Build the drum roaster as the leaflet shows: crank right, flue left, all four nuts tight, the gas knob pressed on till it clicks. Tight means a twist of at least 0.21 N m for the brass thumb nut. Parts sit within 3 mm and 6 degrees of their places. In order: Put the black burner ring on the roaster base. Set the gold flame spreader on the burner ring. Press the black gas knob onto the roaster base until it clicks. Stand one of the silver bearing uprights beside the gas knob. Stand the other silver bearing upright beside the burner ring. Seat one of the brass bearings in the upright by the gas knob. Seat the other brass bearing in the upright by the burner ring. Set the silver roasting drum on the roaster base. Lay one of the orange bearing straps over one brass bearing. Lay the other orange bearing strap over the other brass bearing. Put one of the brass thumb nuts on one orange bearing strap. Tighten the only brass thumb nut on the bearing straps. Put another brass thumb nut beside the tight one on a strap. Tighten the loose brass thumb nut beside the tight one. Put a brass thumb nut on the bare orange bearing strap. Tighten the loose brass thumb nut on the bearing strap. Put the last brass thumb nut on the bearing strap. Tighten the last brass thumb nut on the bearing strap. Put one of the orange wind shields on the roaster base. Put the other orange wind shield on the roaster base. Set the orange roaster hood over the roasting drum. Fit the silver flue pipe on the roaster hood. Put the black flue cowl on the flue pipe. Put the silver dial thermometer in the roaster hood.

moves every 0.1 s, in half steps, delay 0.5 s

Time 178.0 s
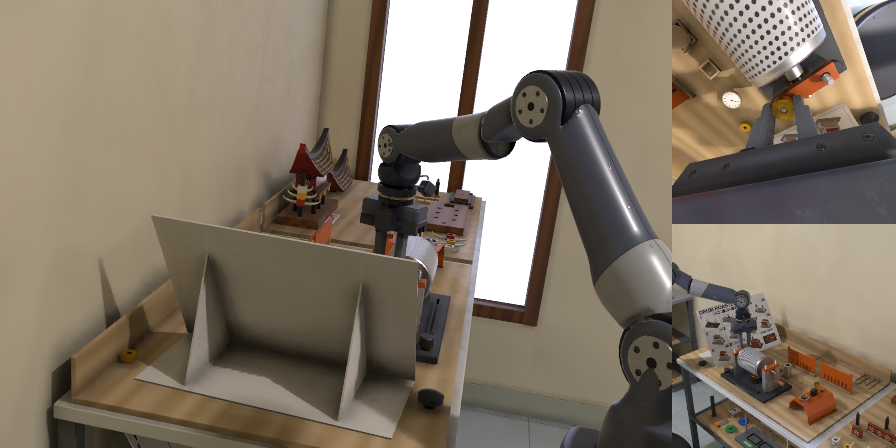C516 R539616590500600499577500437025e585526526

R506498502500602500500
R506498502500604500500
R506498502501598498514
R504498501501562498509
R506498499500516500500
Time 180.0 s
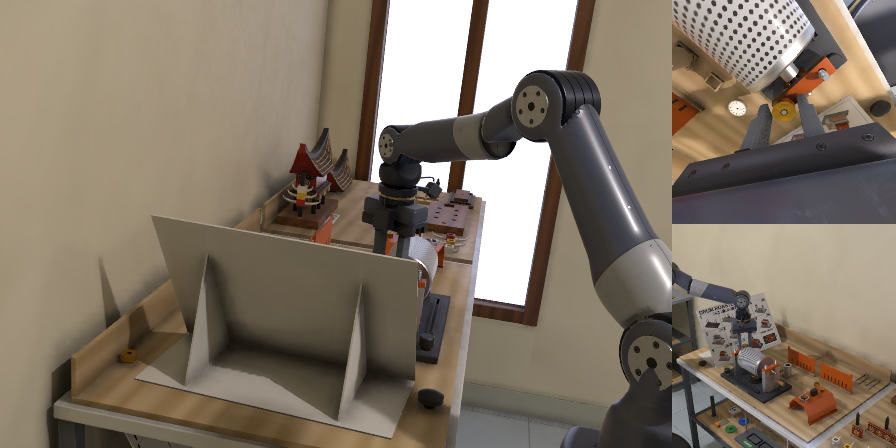C516 R540616590500600500590500456034e585526526

R503498500500396500500
R503498500500396500500
R501498498500398500500
R500498497500398500500
R500498500500396500500
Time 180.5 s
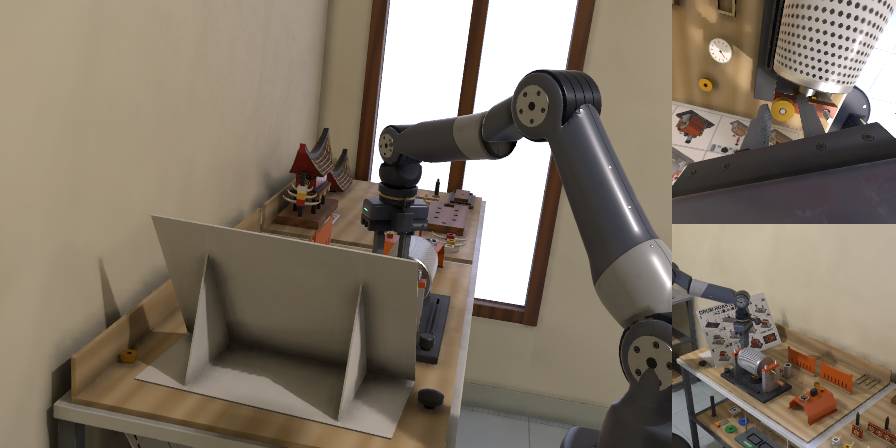C516 R540616590500600500586500550034e586526526

R500500500500396500500
R501500498500396500500
R501498498500396500500
R501498498500396500500
R501500498500396500500
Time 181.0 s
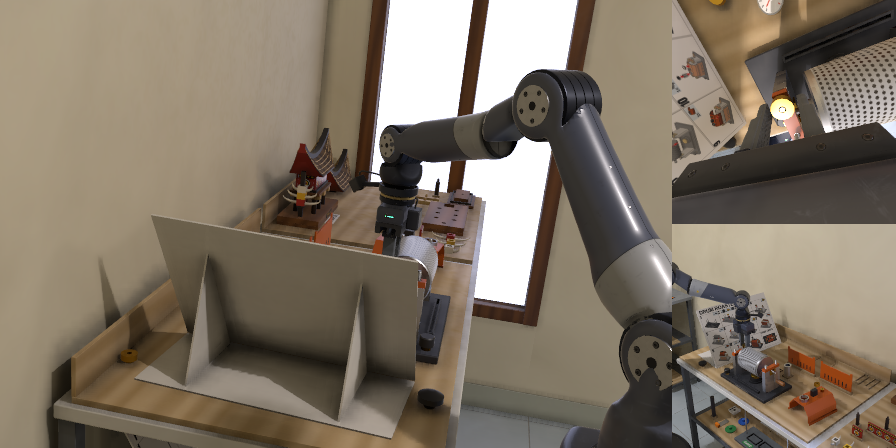C516 R540616591500600500506500600034e586526526

R501500498500396500500
R501498498500396500500
R501498498502404501487
R500498500502442501500
R500500500500480500500
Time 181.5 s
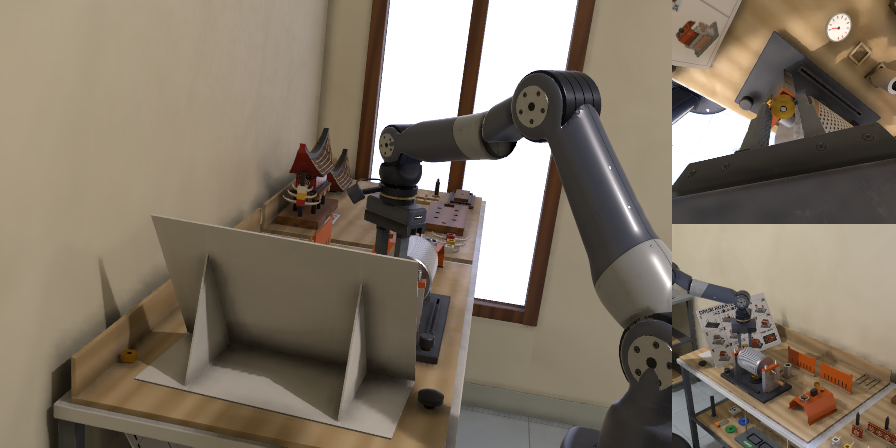C516 R540616591500600500420500560034e586526527

hold
hold
R503500500500502500495
hold
hold
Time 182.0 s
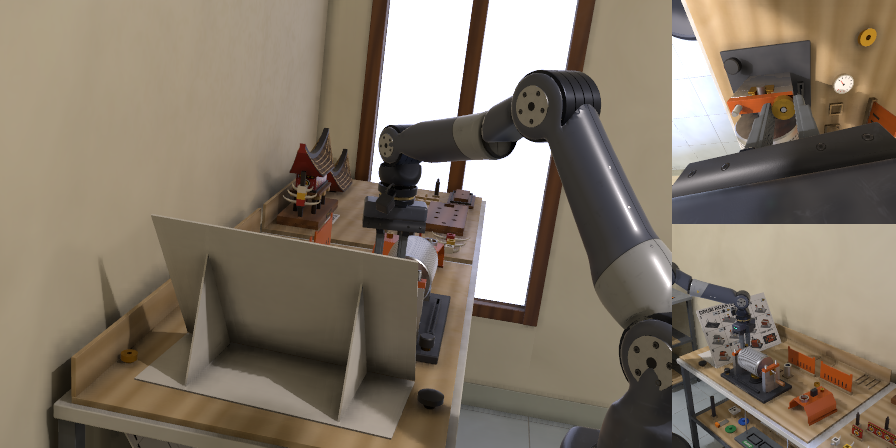C516 R539616591500600500400500498026e585526527

R504500498501514498500
R504500498501530498500
R505500497500534500500
R505500497500534500500
R505498497498536499500
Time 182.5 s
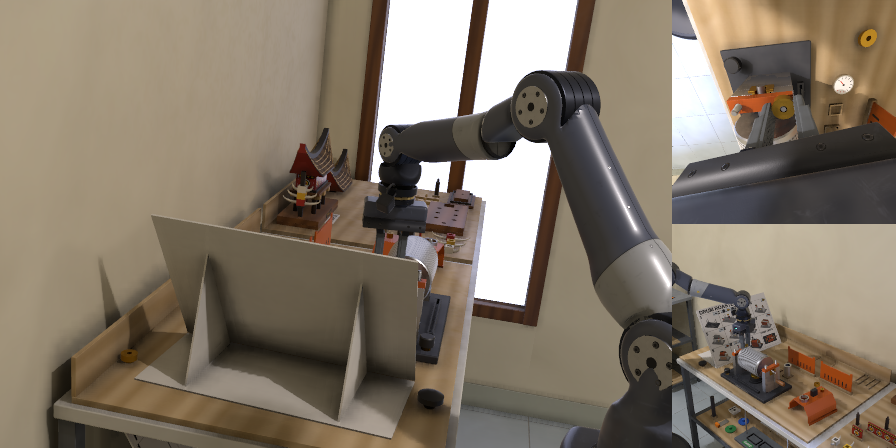C516 R539616591500600500400500499025e585526527

R505498497498540499500
R504498495498564499500
R503498497498590499500
R503498497500602500500
R503498497500604500500
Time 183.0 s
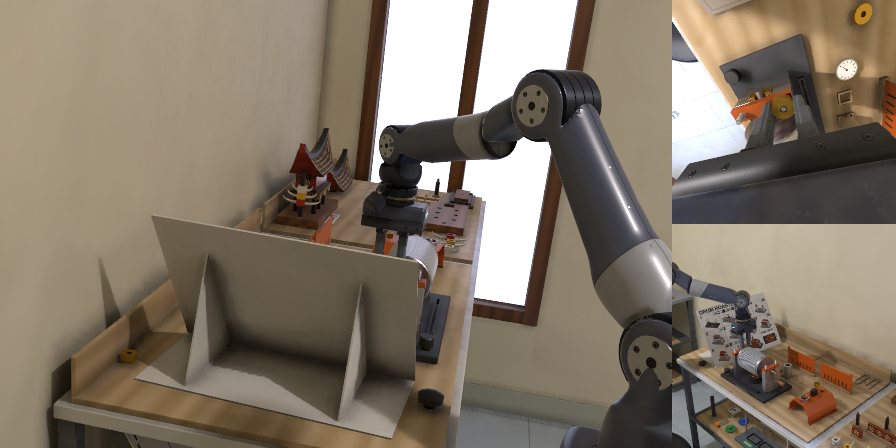C516 R539616591500600500404500529025e586526526

R503498497500604500500
R501498498500604500500
R501498498500604500500
R501498498500604500500
R500498500500602500500
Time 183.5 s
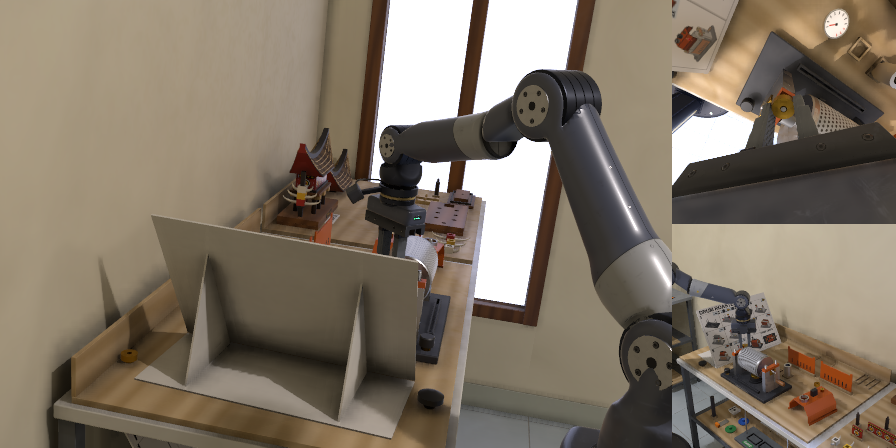C516 R540616591500600500454500589025e586526526

R502498501500604500500
R502498501500604500500
R500500503502604501500
R502500504502604501500
R502500504503604500500
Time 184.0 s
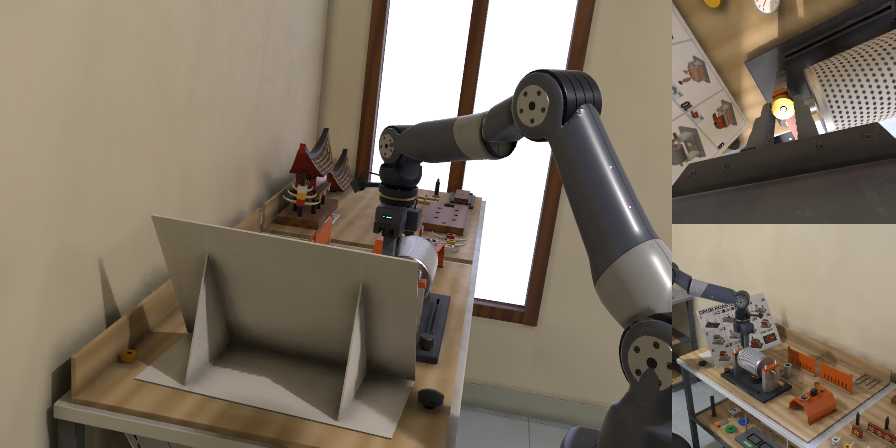C516 R540616590500600500548500588025e586526526

R503500505501604498500
R505500504500604500500
R505500504503604500500
R505500504501604498500
R506500502501602498500
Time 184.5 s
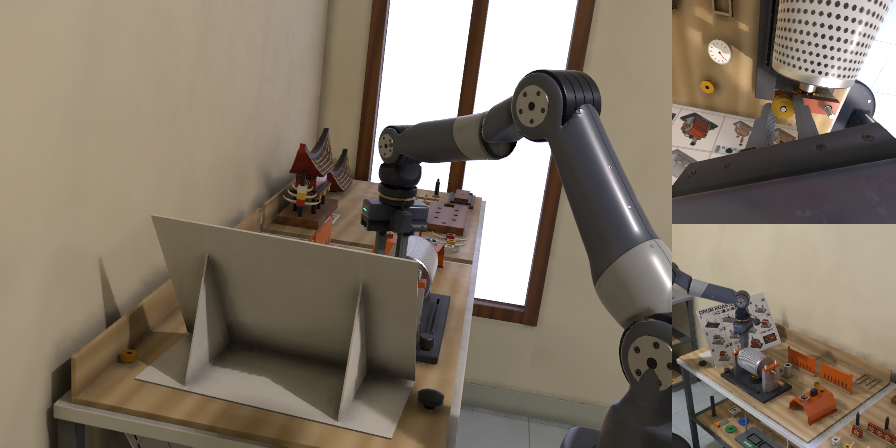C516 R540616590500600500600500508025e585526526

R506500502501604498500
R509500502501604498500
R509500502501604498500
R509500502501604498500
R507500501501604498500
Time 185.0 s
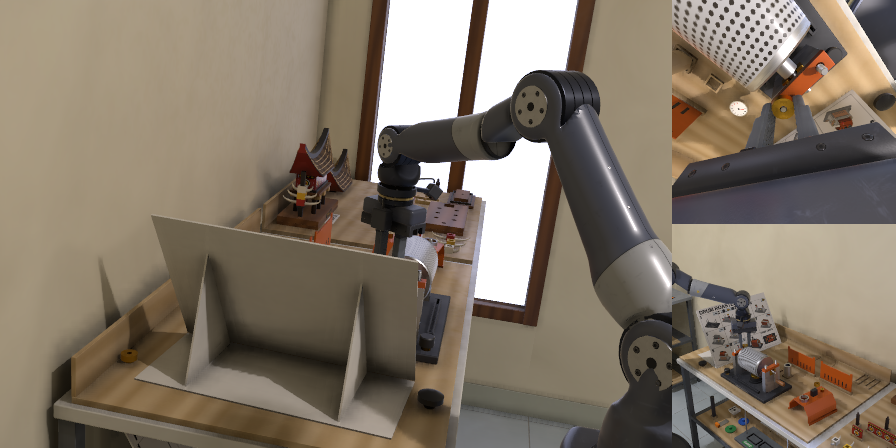C516 R539616590500600500562500422025e585526526

R508500499500604500500
R508500499498596499515
R508500499500560497509
R504498498501514498500
R500498497500460500500
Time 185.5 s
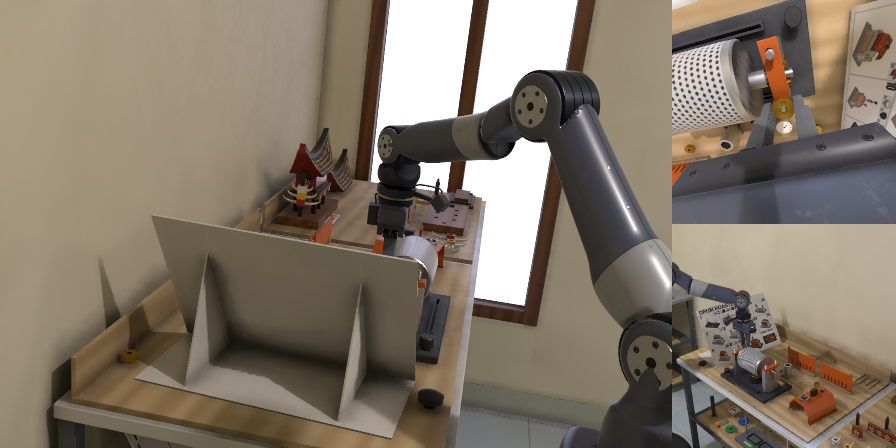C516 R538616590499600500469500405025e585526526

R501498498500416500500
R501500498500398500500
R501498498500396500500
R501498498500398500500
R501498498500398500500
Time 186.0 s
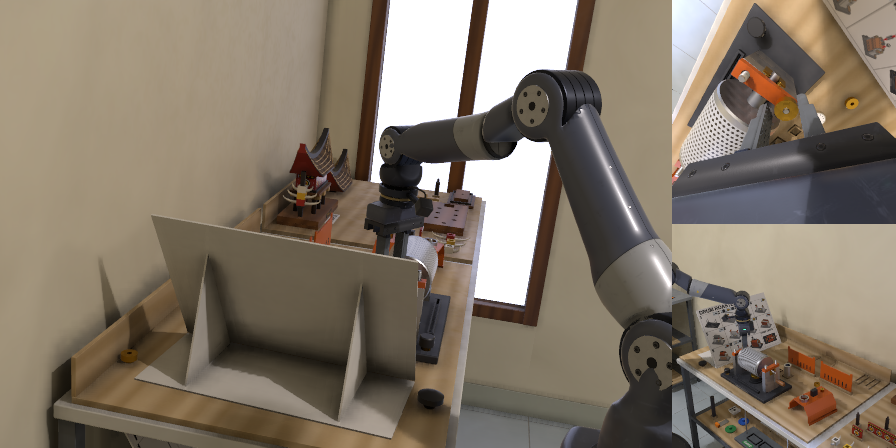C516 R539616591500600500440500420034e586526526

R501498498500396500500
R501498498500396500500
R501498498500396500500
R501498498500396500500
R500500500500396500500
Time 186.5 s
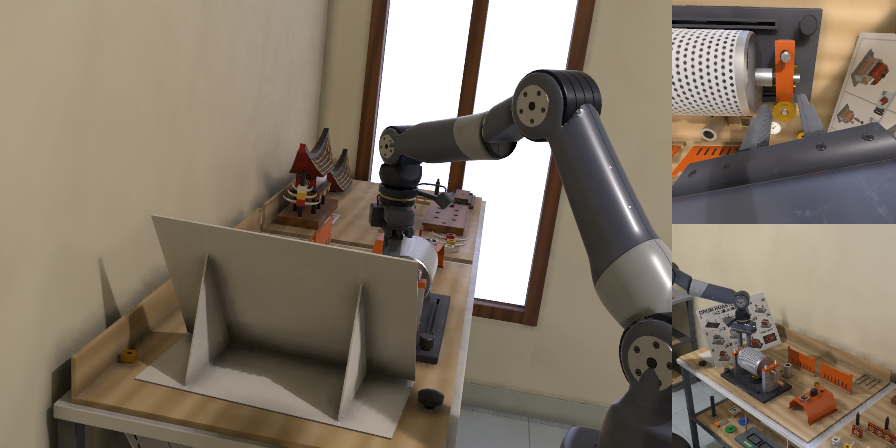C516 R540616590500600500532500405034e586526526

R500500500500398500500
R501500498500398500500
R501498498500396500500
R501498498500396500500
R503498500500396500500
